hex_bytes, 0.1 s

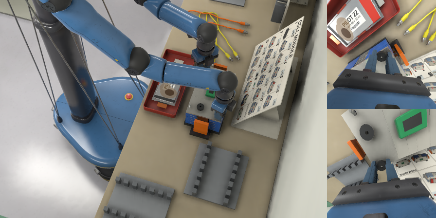R 195 1554 840, 0 100 0, 55 0 83, 27. L 138 1554 1050, 0 100 0, 89 0 45, 28. Base. Camera 1677, -1 87 48, 100 2 0

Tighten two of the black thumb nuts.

8008008007FE800AA3FFF800800800801803AA7FFF800800800
